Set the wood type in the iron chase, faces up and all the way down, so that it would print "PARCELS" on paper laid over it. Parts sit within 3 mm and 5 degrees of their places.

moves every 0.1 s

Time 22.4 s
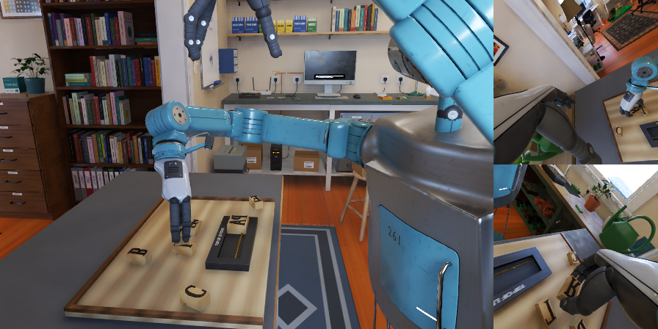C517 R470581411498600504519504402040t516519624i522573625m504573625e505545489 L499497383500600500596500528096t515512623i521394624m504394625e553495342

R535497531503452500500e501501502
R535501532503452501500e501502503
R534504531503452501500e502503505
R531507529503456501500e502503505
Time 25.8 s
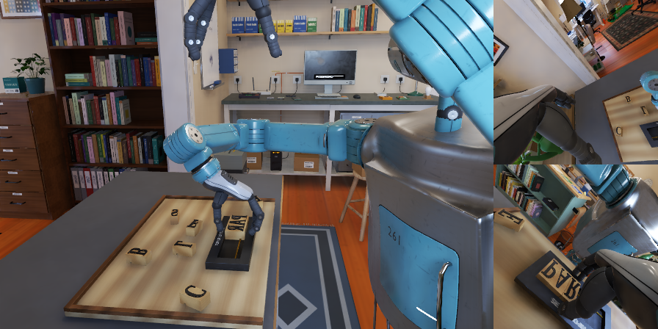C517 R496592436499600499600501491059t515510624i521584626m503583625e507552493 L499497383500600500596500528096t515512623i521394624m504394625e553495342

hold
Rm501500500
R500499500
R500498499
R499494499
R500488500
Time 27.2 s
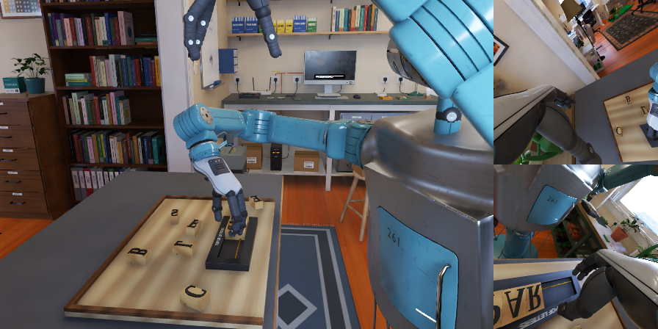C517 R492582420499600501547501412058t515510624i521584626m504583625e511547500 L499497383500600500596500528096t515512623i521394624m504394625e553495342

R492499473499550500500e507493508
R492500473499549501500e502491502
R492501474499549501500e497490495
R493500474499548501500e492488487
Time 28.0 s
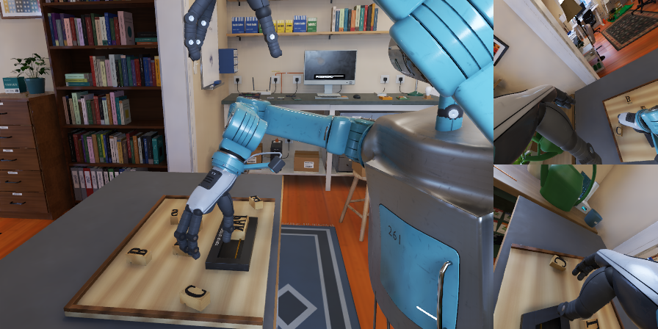C517 R485582398501600501420501440058t515510624i521584626m504583625e505537486 L499497383500600500596500528096t515512623i521394624m504394625e553494342

R492501473500550501500e482486434
R493502474500550501500
R493503475501548501500e493493430
R494505476501544501500e502485434
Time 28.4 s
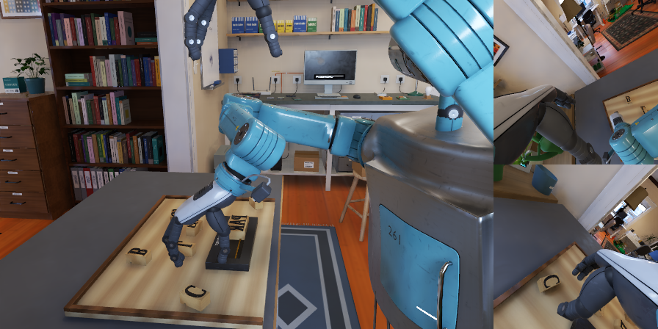C517 R482583387501600500400501508058t515510624i521584626m504583625e499533459 L500497383500600500596500528096t515512623i521394624m504394625e553495342

R495505479501537501500e508480444
R497503485500528502500e509486458
R498505491500518501500e506495473
R498502496500509500500
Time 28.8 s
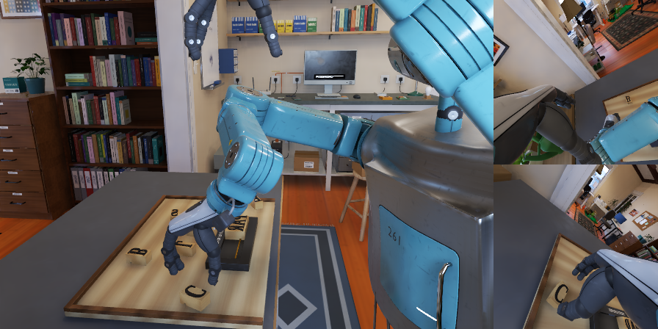C517 R480585381500600500411500547058t515510624i521584626m504583625e502527441 L500497383500600500596500528096t515512623i521394624m504394625e553494342

hold
hold
hold
R500511499
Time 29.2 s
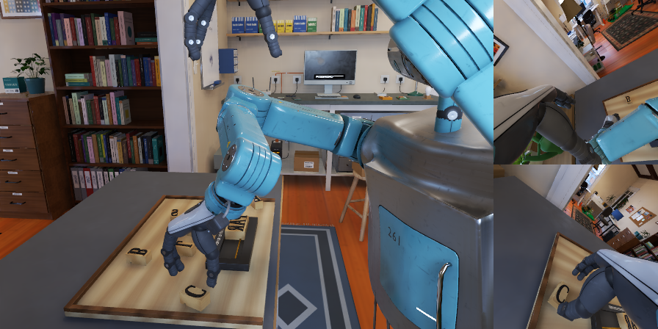C517 R480585380500600500414500551058t515510624i521584626m504583625e502527440 L500497383500600500596500528096t515512623i521394624m504394625e553495342

R500521498
R500522498
R500516499
R501509500
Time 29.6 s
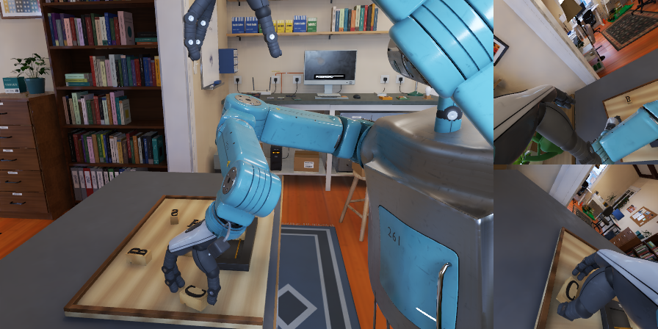C517 R480594380500600500414500551058t515510624i521584626m504583625e501532439 L499497383500600500596500528096t515512623i521394624m504394625e553495342

hold
R500500500
hold
Rt500503500i500497500m500497500
Rt500509500i500492500m500492500
R500501500t500512500i500488500m500488500
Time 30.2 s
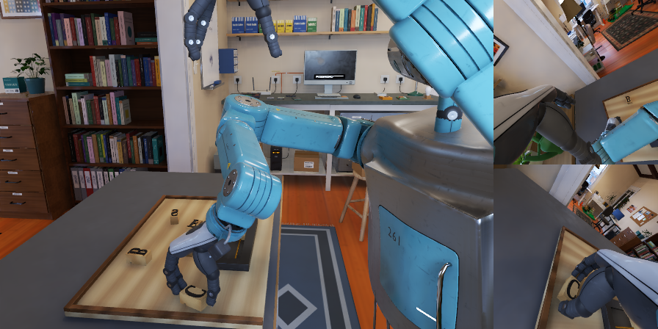C517 R480594380500600500414500551048t515515624i521578626m505578625e501532439 L499497383500600500596500528096t515512623i521394624m504394625e553495342

Rt500507500i500493500m500493500
Rt500504499m500499499
Rt501511498i499495499m500499499
R500499500t501517497i499491498m500496499
R500493500t501517497i499490498m500495499
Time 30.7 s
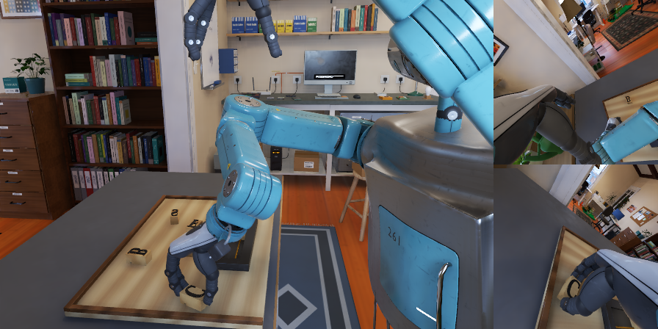C517 R480594380500600500414500551041t515519624i521575626m504575625e501532439 L499497383500600500596500528096t515512623i521394624m504394625e553495342

R500485501500498500500t501518496i500487497m500492498
R502479506500488500500
R504477512500476500500e500480533
R505479518499464499500
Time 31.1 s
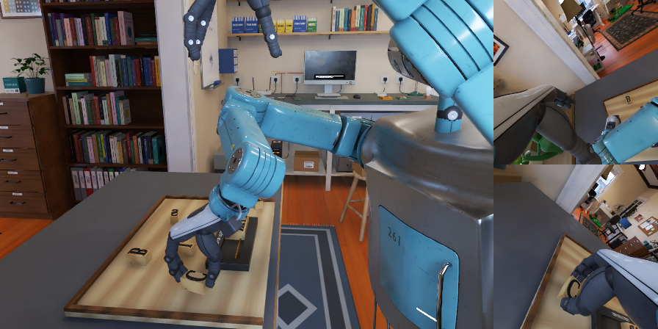C517 R480587381500600500408500540040t515519624i521574625m504574625e501527446 L499497383500600500596500528096t515512623i521394624m504394625e553495342

R506484522500455498500
R507490523500451498500
R507493523500450498500e508507566
R508495523501450498500
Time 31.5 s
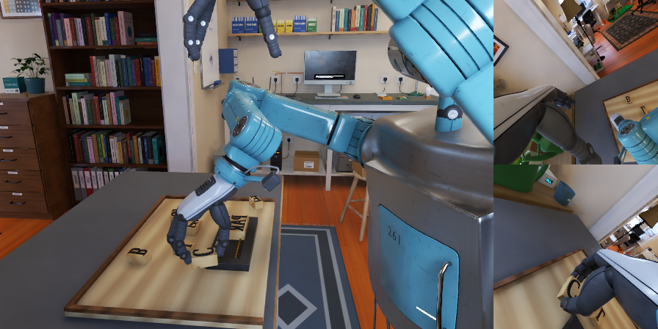C517 R483581390502600501403502476040t515519624i521574625m504574625e502527473 L499497383500600500596500528096t515512623i521394624m504394625e553495342

R507496523501450498500
R507497523501450498500
R507498523501450498500
R507499523501451498500
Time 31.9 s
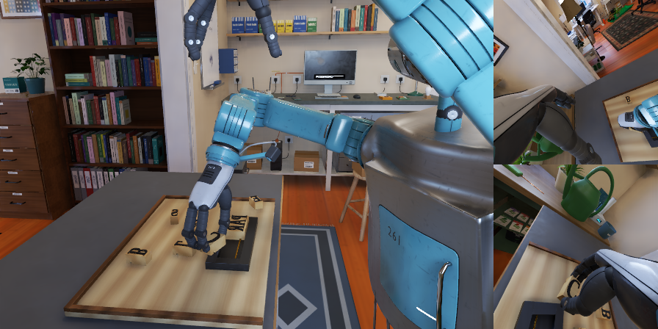C517 R487580402502600505451505413040t515519624i521574625m504574625e508534492 L499497383500600500596500528096t515512623i521394624m504394625e553495342

R506499523501451498500
R506500523502450498500e501512505
R506501523502449499500e497509497
R508502522502449499500e493508491
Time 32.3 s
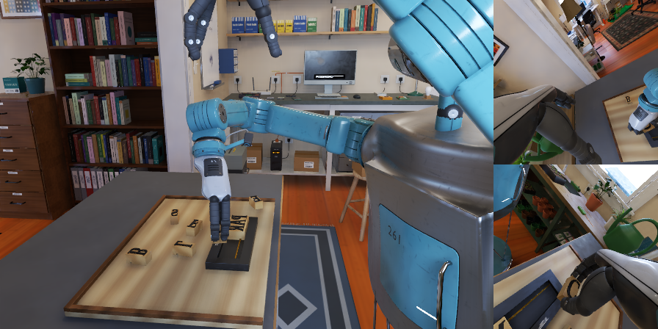C517 R489579410498600507512507401039t515519624i521574625m504574625e509539496 L499497383500600500596500528096t515512623i521394624m504394625e553494342

R509503522502450499500e491507487
R508504522503450500500e491505485
R508503522503450500500e491503484
R508505522502453500500e492503486
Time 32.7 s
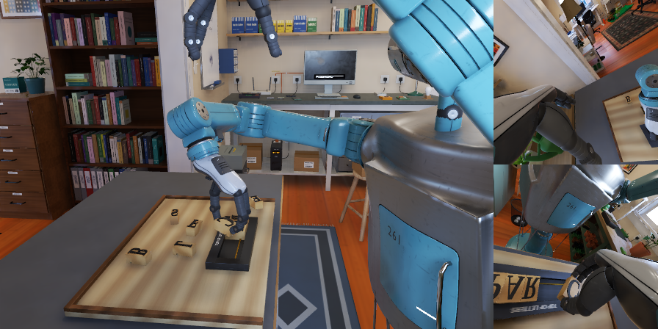C517 R493581421491599505580510441039t515519624i521574625m504574625e506542491 L500497383500600500596500528096t515512623i521394624m504394625e553494342

R506507520502459500500e494504490
R504509515502468500500e496504492
R504509510502478500500
R503506505501488500500
